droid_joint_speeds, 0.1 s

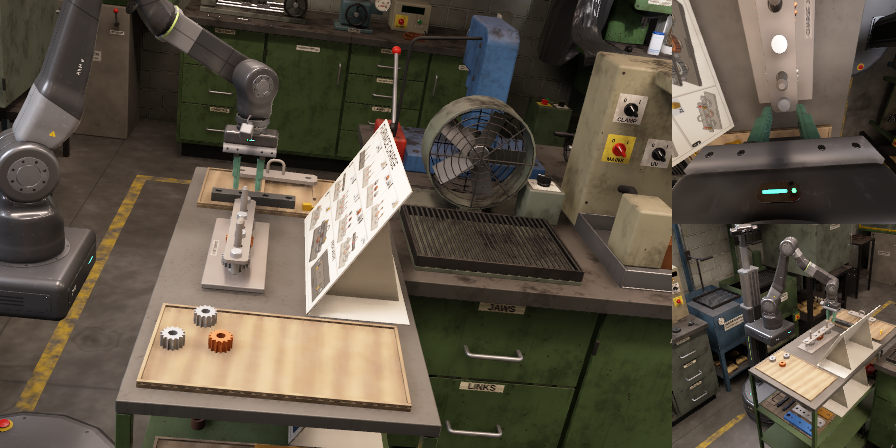R joints -26 27 93 0 60 116, 484 133 112, 0 -1 -100, -100 -1 0, 35. Torso joints 480. Base. Camera 540 -1416 737, 9 91 -41, 99 -3 13

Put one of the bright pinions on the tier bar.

[0.04, -0.17, -0.08, 0.00, 0.25, -0.04, 0.68, 0.000, 0.000, 0.000, 0.00]
